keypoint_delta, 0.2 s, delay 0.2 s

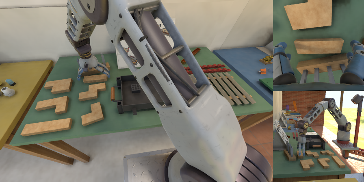R -267 465 524, -1 100 7, -99 0 -15, 126, tips 18 -90 137, 18 89 137, -18 89 137, -18 -89 137. Base. Camera 503, 0 76 65, 100 0 0

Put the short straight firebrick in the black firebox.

R500525501501500500501500500i500500500m500500500r500500500
